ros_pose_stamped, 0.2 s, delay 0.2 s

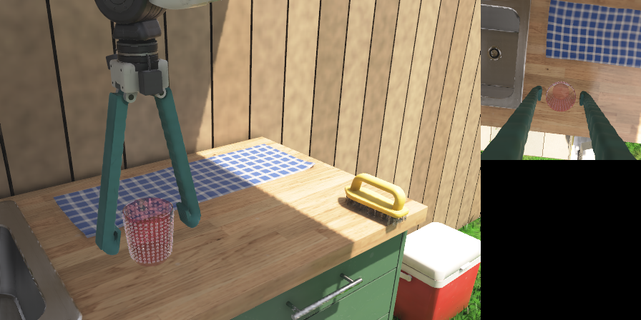R 714 488 64, 0 0 -100, 0 -100 0, 135. Camera 39 787 491, 74 -55 -37, -59 -80 1
pose: {position: {x: 0.7143, y: 0.4881, z: 0.0645}, orientation: {x: 1.000, y: -0.001, z: 0.001, w: 0.001}}
gripper: {position: 0.1354}

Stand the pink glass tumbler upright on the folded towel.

pose: {position: {x: 0.7144, y: 0.4884, z: 0.0648}, orientation: {x: 1.000, y: -0.001, z: 0.001, w: 0.000}}
gripper: {position: 0.0876}
